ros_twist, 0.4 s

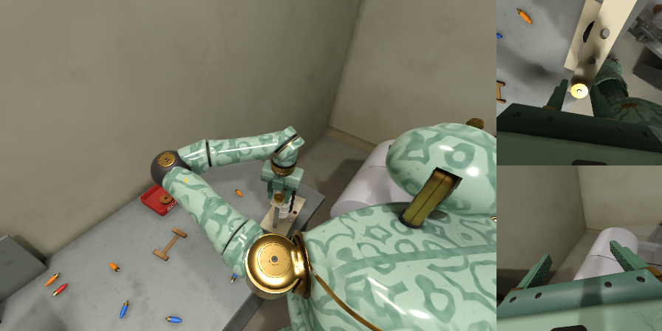R 520 -342 1007, 92 -20 -34, -21 -98 2, 110. L 373 161 979, -1 0 -100, -46 -89 0, 43. Base. Camera -115 312 1594, 72 -8 -69, -11 -99 1

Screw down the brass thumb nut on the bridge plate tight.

right_twist: {linear: {x: 0.000, y: 0.000, z: 0.000}, angular: {x: 0.00, y: 0.00, z: 0.00}}
right_gripper: {position: 0.110}
left_twist: {linear: {x: -0.002, y: 0.000, z: 0.001}, angular: {x: 0.02, y: 0.01, z: 2.15}}
left_gripper: {position: 0.043}
cmd_vel: {linear: {x: 0.000, y: 0.000}, angular: {z: 0.000}}
